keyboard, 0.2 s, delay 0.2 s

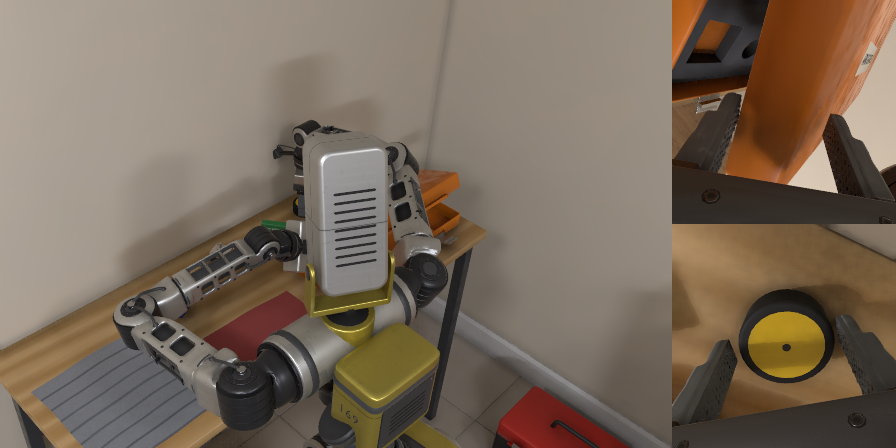R -13 1178 1605, 0 100 0, 14 0 99, 75. L 48 1088 1312, 69 47 56, 2 -78 63, 62. Base. Camera 1208, 4 61 79, 100 -6 0

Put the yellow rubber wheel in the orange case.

R> x10 L> x1
